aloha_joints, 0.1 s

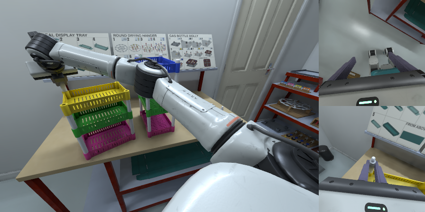R joints 103 14 -86 49 -125 65 49, 804 -185 357, 81 -15 -57, -18 -98 0, 18. L joints 101 36 -71 130 -66 103 -81, 281 117 232, 0 0 -100, 0 -100 0, 128. Torso joints 356. Base. Head -51 30. Camera 127 -70 530, 55 -67 -50, -77 -63 0
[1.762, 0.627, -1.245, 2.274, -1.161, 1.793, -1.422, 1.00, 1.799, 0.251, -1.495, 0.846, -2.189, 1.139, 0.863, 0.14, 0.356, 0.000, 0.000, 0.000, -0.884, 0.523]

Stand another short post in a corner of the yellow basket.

[1.762, 0.627, -1.245, 2.274, -1.160, 1.793, -1.422, 1.00, 1.798, 0.253, -1.495, 0.851, -2.190, 1.139, 0.865, 0.24, 0.356, 0.000, 0.000, 0.000, -0.884, 0.523]
